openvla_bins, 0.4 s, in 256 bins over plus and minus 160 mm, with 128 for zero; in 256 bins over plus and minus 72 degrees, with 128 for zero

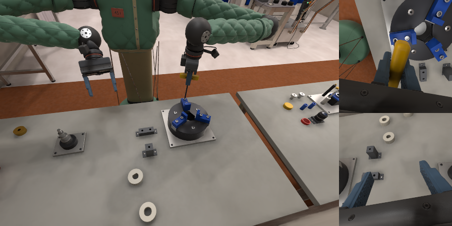R -259 -87 602, 26 97 2, -92 25 -29, 80. L 85 -144 690, -7 65 76, -16 74 -65, 17. Camera 648, 6 -65 -76

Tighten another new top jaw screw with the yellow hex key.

128 128 128 128 128 128 186 128 130 131 128 128 128 0
